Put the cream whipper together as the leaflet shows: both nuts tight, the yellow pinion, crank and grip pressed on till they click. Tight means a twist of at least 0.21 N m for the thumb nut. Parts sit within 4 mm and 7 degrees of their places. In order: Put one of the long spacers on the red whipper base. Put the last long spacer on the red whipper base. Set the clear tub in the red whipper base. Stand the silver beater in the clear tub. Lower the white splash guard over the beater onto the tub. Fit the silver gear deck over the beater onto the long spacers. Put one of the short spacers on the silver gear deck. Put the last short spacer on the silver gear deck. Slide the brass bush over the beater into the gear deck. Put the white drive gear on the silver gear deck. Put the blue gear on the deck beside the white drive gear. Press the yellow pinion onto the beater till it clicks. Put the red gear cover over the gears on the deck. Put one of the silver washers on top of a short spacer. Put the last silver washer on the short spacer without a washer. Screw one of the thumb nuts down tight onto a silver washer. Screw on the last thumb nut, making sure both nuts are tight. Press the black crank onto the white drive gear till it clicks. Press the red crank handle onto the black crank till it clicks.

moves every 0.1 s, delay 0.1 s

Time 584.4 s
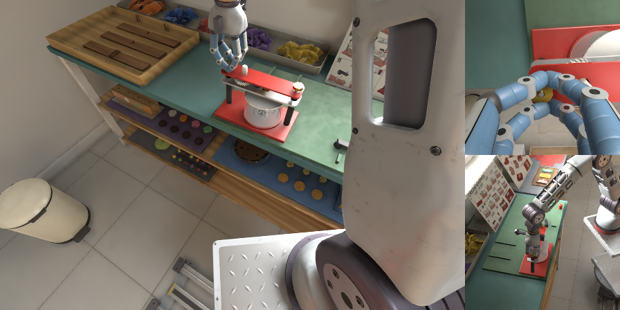C556 R498588390500600501587500450000t520500642i518507647m482509647r482502642e527480312 E495556

R500501502500511500500
R500501502500528500500
R500501502500540500500m500458471r500526480
R499501503501530500500
R499501504501512500500
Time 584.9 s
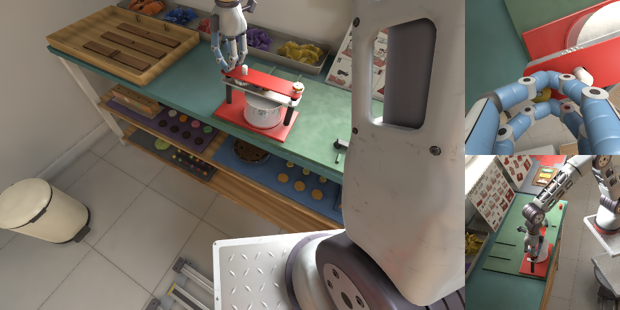C556 R498588390501600500563500423000t520500642i518508647m482510647r482503642e527480312 E495556

R500501502
hold
Rm500459471
R500501501500498500500t499510494i500471481m500468480r500518488
Rt499495501i500490493m500489493r500499499
R500500501500497500500t499485505i500506499m500505499r500484504
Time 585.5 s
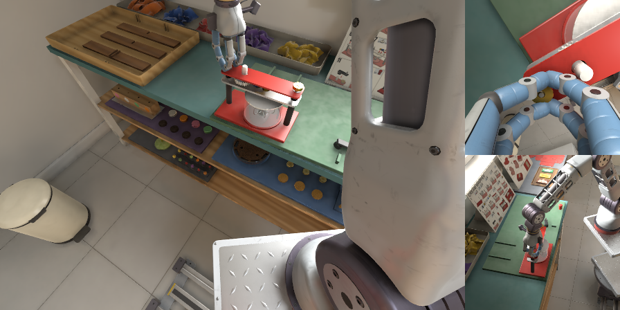C556 R498588391501600501555500416000t519501642i518508647m482509647r482501642e527480312 E495556

R500499501500493500500t499484505i500507500m500506500r500483505
R500497502500476500500t499485505r500484505
R499496502500458500500t499486504r500485504
R500497501500450500500m500502500r500489503
R500498500500448500500t500499500i500501500r500498501
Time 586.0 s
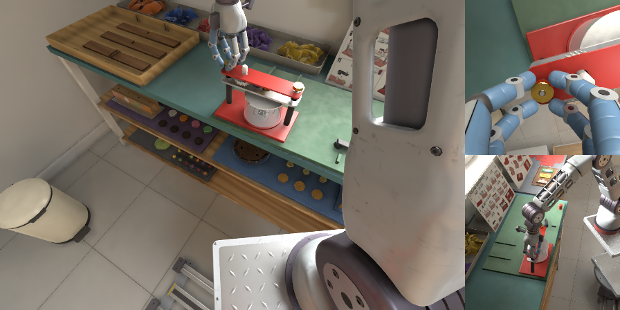C556 R498586391500600501580500440015t519484647i518515647m482515647r482485646e527480311 E495556

R500499500500448500500t500502500r500502500
R500500500500449500500
R500500500500449500500
R500500500500448500500
R500500500500448500500
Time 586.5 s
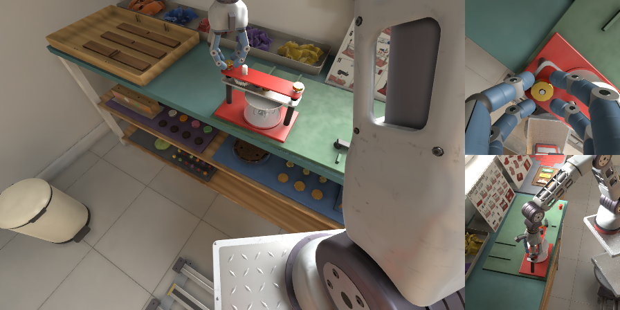C556 R498586391500600501595500532016t518484647i518516647m482516647r482483647e527480311 E495556

R501500500500449500500
R500500500500449500500
R500500500500449500500
R500500500500448500500
R500500500500448500500
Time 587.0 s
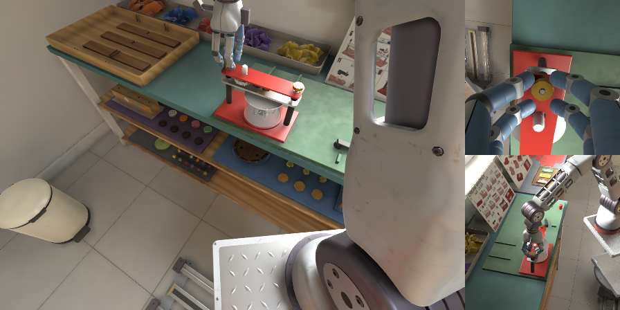C556 R498586391499600500527500596016t518484647i518516647m482516647r482483647e527480311 E495556

R500500500500449500500
R500500500499452500500
R500500500500470500500
R500501500500489500500
R500500500
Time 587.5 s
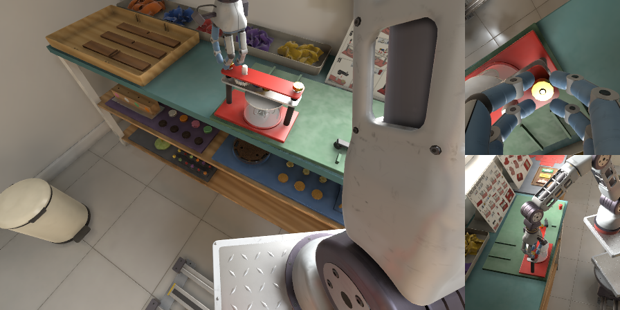C556 R498586391499600499447500584016t518484647i518516647m482516647r482483647e527480312 E495556

hold
Rt500502500i500498500m500498500r500503500
R500501500500501500500t500505500i500494500m500495500r500506500
R499502500t500505500m500495500
R499503500500501500500t500505500i500494500m500495500r500506500
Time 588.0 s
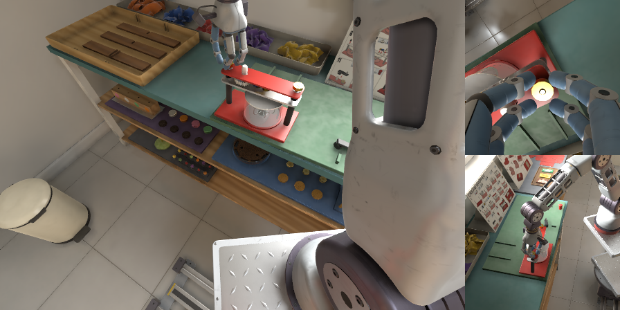C556 R498586391499600499445500584012t518486647i518514647m482514647r482486647e527480312 E495556

R500503500500502500500t500505500i500494500m500495500r500506500
R500503500500502500500t500505500i500494500m500495500r500501500
R500503500500502500500t500500499i500499499m500497499r500500499
R500502500500503500500t500510495i500484492m500485493r500517492
R500502500500505500500t500520488i500471481m500471482r500531481
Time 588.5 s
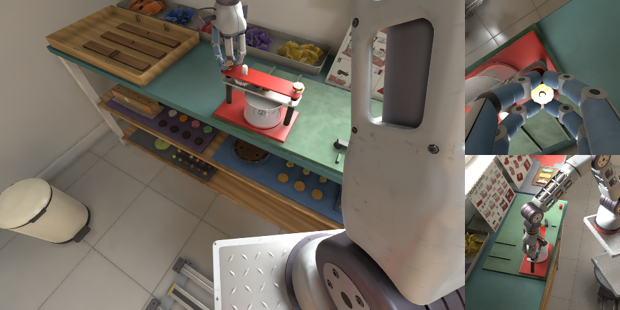C556 R498587391499600499448500585000t519492647i518508647m482509647r482490647e527481312 E495556

R500501500500512500500t500527483i500462472m500462473r500540472
R500500500500520500500t499523486i500467477m500468478r500533478
R500500499500532500500t499524484i500465474m500465475r500535475
R500500499500543500500t500522487i500468478m500468479r500531479
R500500500500549500500t500522485i500466475m500465475r500534475
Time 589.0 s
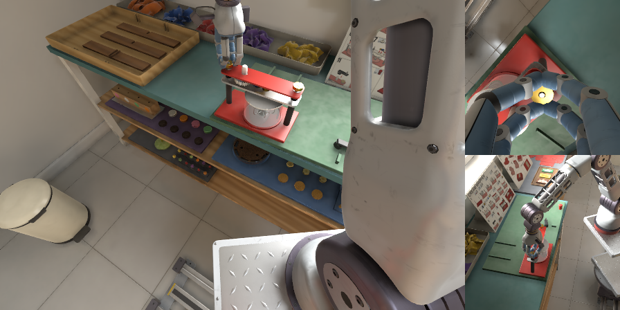C556 R498588391499600500477500597000t519497644i518503645m482506645r482496644e527481312 E495556

R500499500500550500500t500521487i500470479m500469479r500529480
R500499499500550500500t499524485i500471479m500466476r500529479
R500500499500550500500t499526483i500471478m500464474r500530477
R500500499500551500500r500528478
R500502500500551500500i500472479
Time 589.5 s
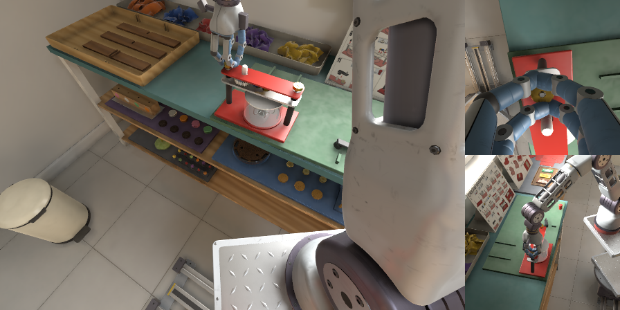C556 R498587391499600501563500577000t520492646i518498642m482509646r482502642e527480312 E495556

R500502500500551500500m500460473r500526479
R500502500499548500500t499531482r500524481
R500504500499530500500r500525480
hold
R499504500500502500500
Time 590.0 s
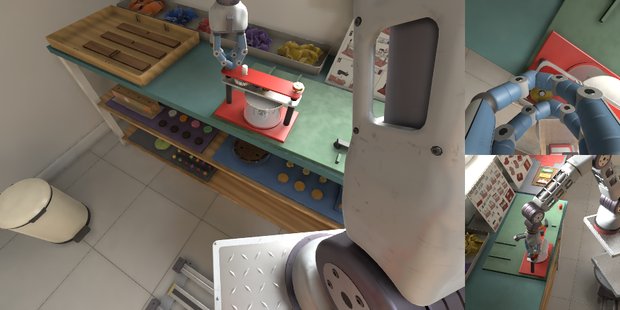C556 R498587391499600501600501507000t520490646i518498642m482509646r482503642e527480312 E495556

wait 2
Rm500461473
Rt499521488i500483488m500470482r500516488
Rt499504496i500504499m500491494r500495500
R500503500t499491500i500520504m500507499r500479505
R500499500t499490501i500521505m500509500r500478506
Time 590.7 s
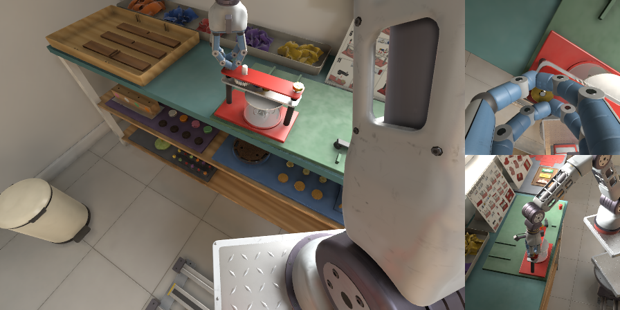C556 R498587391499600501600501505000t519490646i518499641m482511647r482502641e527480312 E495556

R500495500i500521506r500478506
R500491500r500485504
R500488500t500499500i500504501r500495501
R500492500r500499500
Ri500499500r500501500
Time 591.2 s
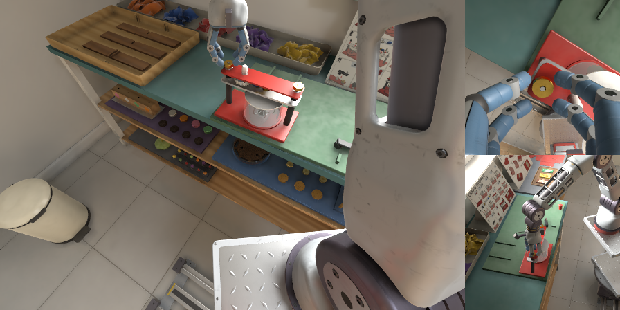C556 R498583391499600501600501505025t518480647i518521647m482519647r482479647e527479310 E495556

hold
Rr500501500
R500501500t500502500i500498500m500498500r500502500
R500505500t500501500
R500510501t500508497i500489496m500489496r500512496
R500512501t500501500i500499500m500499500r500502500
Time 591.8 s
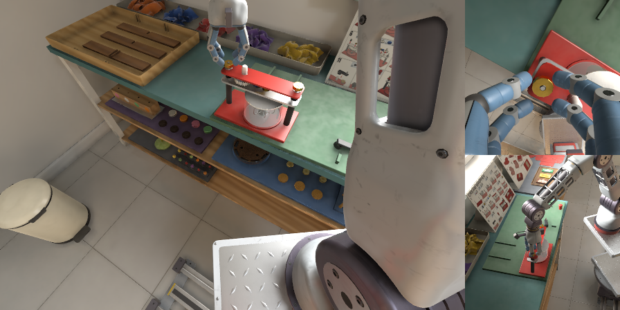C556 R498584391499600501600501506021t518481647i518519647m482518646r482481647e527479310 E495556

R500510501t500503499i500496499m500496499r500505499
R500505500t500509497i500487495m500488495r500512495
R500502500t500501500i500499500m500499500r500502500
Rt500497502i500505502m500505502r500495502
Rt500493503i500510504m500509504r500491504
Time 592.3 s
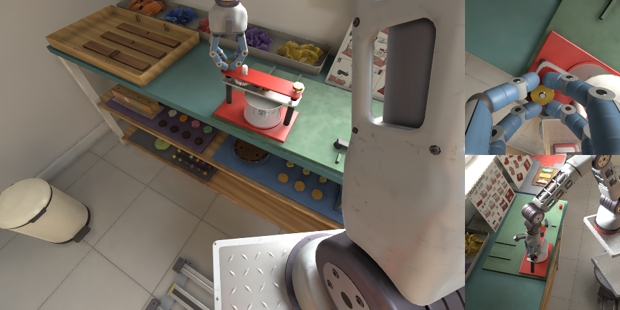C556 R498588391499600501600501506005t518488645i518510644m482511644r482490644e527480312 E495556

Rt500499501i500503502m500505502r500497502
Rt500505500i500497500m500501500r500504500
R500500500500501500500i500495500
Rt500505500i500495500m500499500r500506500
R500500500500501500500t500505500i500496500r500505500
